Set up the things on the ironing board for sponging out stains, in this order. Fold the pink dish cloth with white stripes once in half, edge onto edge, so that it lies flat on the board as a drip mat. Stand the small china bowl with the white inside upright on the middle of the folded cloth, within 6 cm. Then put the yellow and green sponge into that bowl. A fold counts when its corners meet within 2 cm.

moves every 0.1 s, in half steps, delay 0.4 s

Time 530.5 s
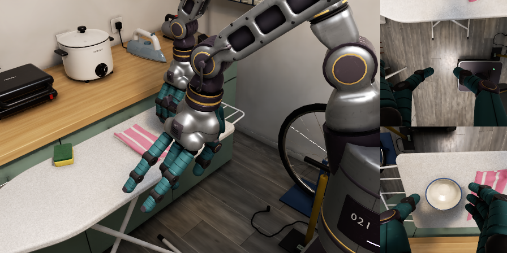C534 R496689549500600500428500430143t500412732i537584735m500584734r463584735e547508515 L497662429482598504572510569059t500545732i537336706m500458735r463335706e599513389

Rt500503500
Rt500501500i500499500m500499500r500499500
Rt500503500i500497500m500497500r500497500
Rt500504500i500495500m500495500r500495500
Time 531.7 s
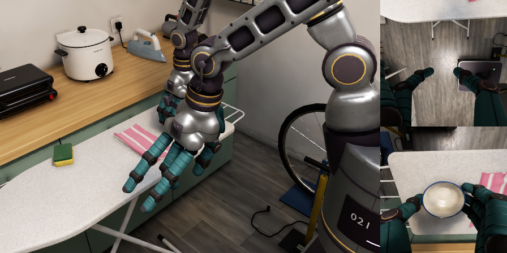C534 R496697549500600500428500430111t500427732i537566734m500567734r463566735e542513517 L497662429482598504572510569059t500545732i537336706m500458735r463335706e599513389

Rt500507500i500496500m500493500r500496500
hold
Rt500507500i500497500m500492500r500497500
Ri500498500r500497500
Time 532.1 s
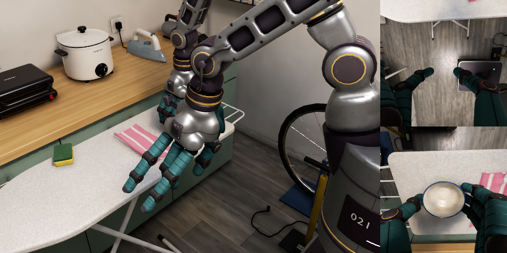C534 R496697550500600500428500430111t500428732i537564734m500567735r463563735e543513517 L497662429482598504572510569059t500545732i537336706m500458735r463335706e599513389

Rt500507500i500498500m500491500
hold
hold
R504474499
R504454499
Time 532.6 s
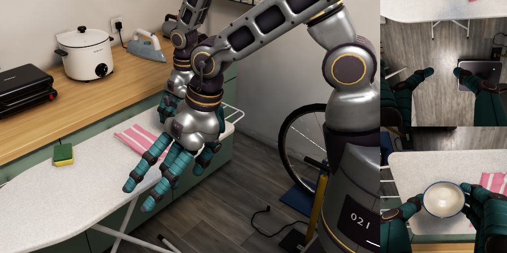C534 R496697550500600500428500430109t500430732i537560735m500567735r463560735e543513517 L497662429482598504572510569059t500545732i537336706m500458735r463335706e599513389

R503440500
R501442499
R488454492
R471466483
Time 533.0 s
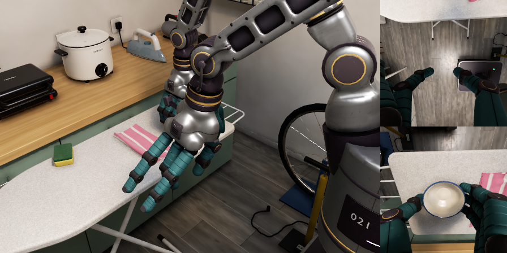C534 R496696549500600500428500430109t500430732i537558735m500567735r463560735e544512516 L497662429482598504572510569059t500545732i537336706m500458735r463335706e599513389

R448482471
R430492461
R423498456
R423498456
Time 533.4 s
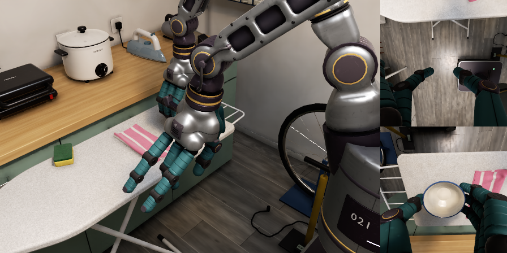C534 R495685549499600500428499430109t500430732i537558735m500567735r463560735e550506513 L497661429482598504572510569059t500545732i537336706m500458735r463335706e599513389

R423496456 L504496499
R425498455
R425498457
R429500459
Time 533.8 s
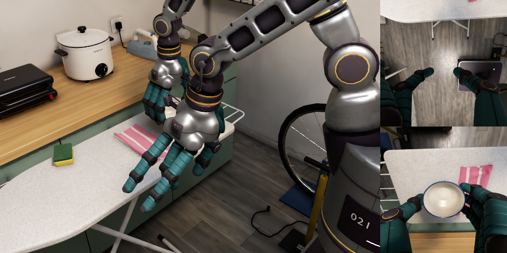C534 R481683542501600500428500431109t500430732i537558735m500567735r463560735e544508510 L497662429482598504572510569059t500545732i537336706m500458735r463335706e599513390

R446510470
R469522480
R488532492
R500534497
